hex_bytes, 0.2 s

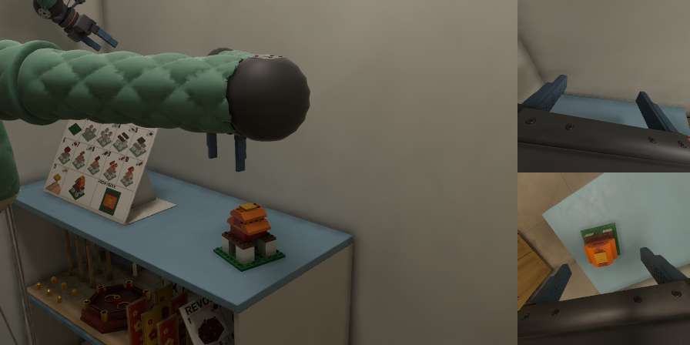R -79 394 1253, 0 100 0, -57 0 82, 110. L -499 203 1883, 65 64 42, 65 -18 -74, 110. Base. Camera 643, 0 32 95, 100 1 0

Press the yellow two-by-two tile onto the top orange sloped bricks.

done
